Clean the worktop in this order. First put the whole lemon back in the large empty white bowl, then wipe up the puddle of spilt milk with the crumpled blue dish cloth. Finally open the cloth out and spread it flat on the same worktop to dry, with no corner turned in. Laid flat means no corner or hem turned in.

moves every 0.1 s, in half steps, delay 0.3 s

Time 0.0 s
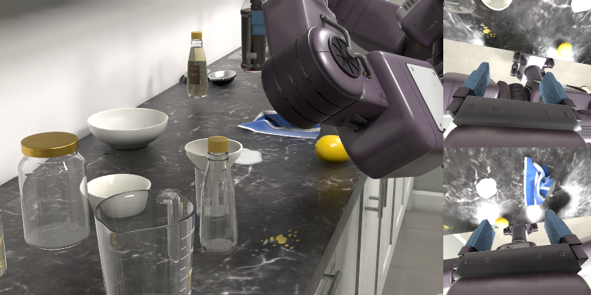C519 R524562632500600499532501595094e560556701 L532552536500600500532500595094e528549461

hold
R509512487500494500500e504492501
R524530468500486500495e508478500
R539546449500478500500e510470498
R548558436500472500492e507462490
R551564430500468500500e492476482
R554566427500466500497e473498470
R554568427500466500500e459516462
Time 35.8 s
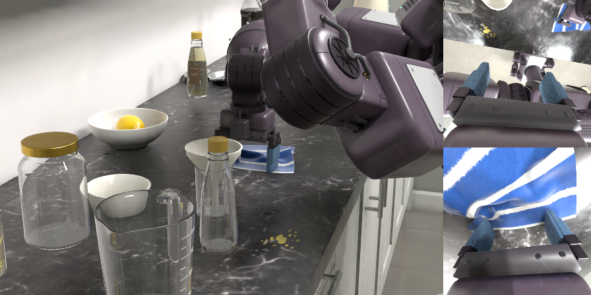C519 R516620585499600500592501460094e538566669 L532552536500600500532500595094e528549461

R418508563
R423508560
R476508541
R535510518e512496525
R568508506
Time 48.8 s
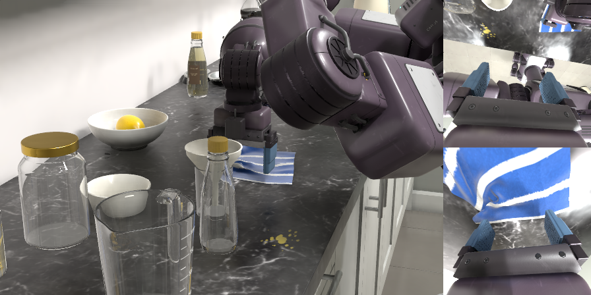C519 R509613571500600500595500468094e535564654 L532552536500600500532500595094e528548461

R491490519500462500500
R489490520500462500500
R488492522500462500500
R487492520499462499495
R488492522499462499500
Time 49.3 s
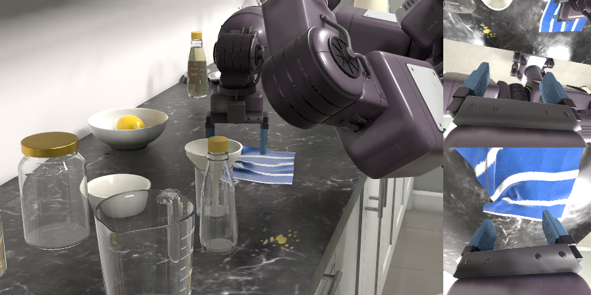C519 R507609575500600500600500502086e536563658 L532552536500600500532500595094e528548461

R488492522500464500497
R488492522500464500500
R487492520501462499497
R488492522501462499500e503494511
R489490520500462500500
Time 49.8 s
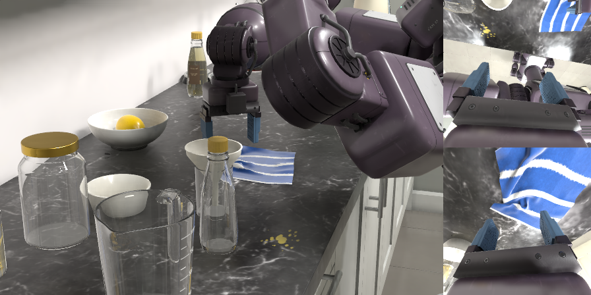C519 R503606581500600499593500536078e537564662 L532552536500600500532500595094e528548461

R489490520500462500500
R488492522500462500495
R487492520500462500500
R487492520500462500497
R488490522500462500500
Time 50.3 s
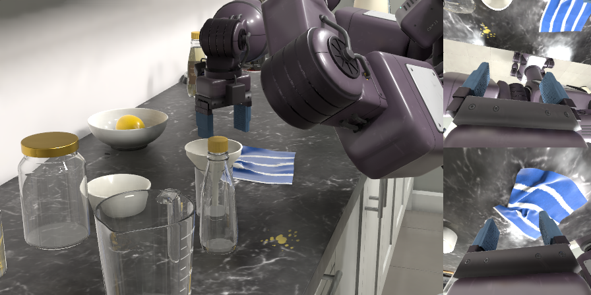C519 R500604587500600500575500566070e538563665 L532552536500600500532500595094e528549461

R489492520500464500500
R491494516500470500500
R492496512501478499500
R496496507501488499500
hold
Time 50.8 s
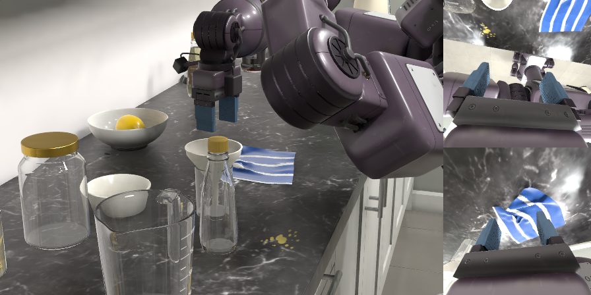C519 R497601592500600500550501587067e538564668 L532552536500600500532500595094e528549461

hold
hold
R492522485500504500473
R485540469500506500500
R480554460500508500500
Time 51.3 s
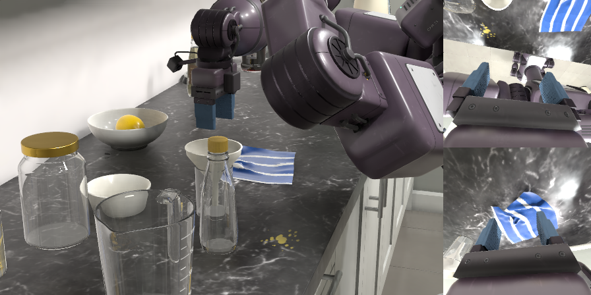C519 R497601593500600500545500589067e539563668 L532552536500600500532500595094e528549461

R480552463499508501500
R488550472499506501500
R494548483
R498548493500502500500
R497542500500500500513
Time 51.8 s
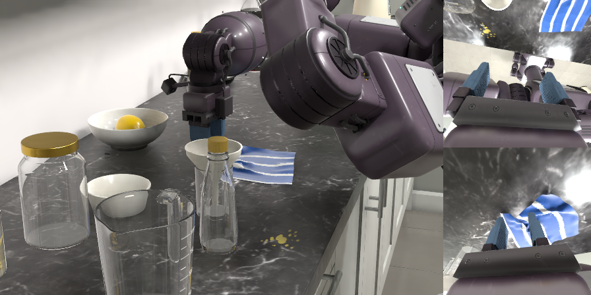C519 R493612585500600500550500587040e536569661 L532552536500600500532500595094e528549461

R494526503500494500500
R490508505500486500527
R487506505500484500500
R486506506500484500537
R489506506501482499500
